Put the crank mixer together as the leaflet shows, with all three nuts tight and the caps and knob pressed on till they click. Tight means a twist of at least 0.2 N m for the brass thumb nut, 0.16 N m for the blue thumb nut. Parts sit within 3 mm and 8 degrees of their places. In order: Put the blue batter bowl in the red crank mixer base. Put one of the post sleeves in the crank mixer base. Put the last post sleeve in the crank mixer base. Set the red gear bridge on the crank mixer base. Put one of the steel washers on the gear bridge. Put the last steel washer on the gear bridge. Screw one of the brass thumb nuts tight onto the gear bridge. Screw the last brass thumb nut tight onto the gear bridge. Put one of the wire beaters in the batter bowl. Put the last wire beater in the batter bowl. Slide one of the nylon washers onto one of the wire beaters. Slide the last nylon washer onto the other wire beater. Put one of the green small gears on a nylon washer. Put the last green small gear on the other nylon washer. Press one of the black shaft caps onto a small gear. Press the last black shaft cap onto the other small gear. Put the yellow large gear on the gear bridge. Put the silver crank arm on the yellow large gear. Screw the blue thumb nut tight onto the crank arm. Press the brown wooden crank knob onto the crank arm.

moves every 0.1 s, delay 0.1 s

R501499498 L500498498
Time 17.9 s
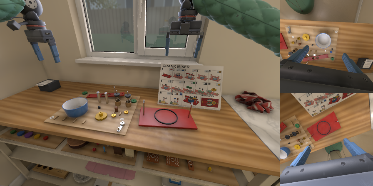C529 R545523379500600500592500462110e636522311 L390530388500600500408500538110e323506285

R504501494e502498498
R508505488e511491488
R515509479e521485477
R519514472e527482469
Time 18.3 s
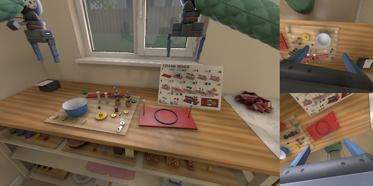C529 R548525375500600500592500462110e641518305 L390530388500600500408500538110e323506285

R524518467e531477460 L501498498
R527521463e531472453
R529522460e531474449
R529522459e531491456
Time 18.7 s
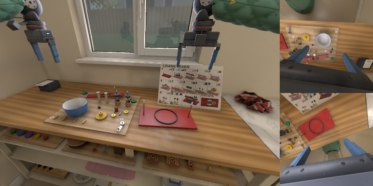C529 R557534361500600500592500462110e654508285 L390530389500600500408500538110e323506286

R529523458e531509464
R529524459e530519468
R529523460e529520467
R528522462e526518467
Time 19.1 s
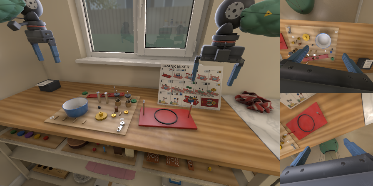C529 R569544345500600500592500462110e667512269 L390530389500600500408500538110e323506286

R525519465
R521516470
R516513476
R512509483
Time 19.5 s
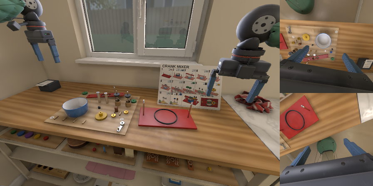C528 R578552333500600500592500462110e675519256 L390530389500600500408500538110e323506286

R507505490
R504501494
hold
hold
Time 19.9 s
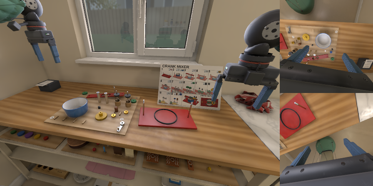C528 R579553330500600500592500462110e677520253 L390530389500600500408500538110e323506286

hold
L501498498
hold
R501498498
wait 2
R501499498
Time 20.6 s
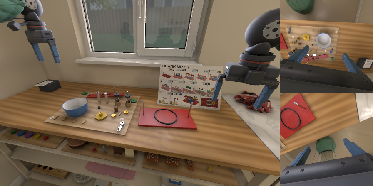C528 R579553330500600500592500462110e677520253 L390530389500600500408500538110e323506286

B495498500
B483492500
B470485500
B463482500
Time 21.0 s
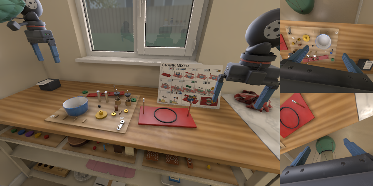C529 R580553329500600499592499462110e678520250 L390531388500600499408500538110e323506283

B466484500
B478489500
hold
hold
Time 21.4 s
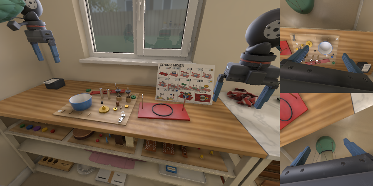C528 R580553332500600500592500462110e677521257 L390529390500600500408500538110e323506290

hold
hold
hold
hold
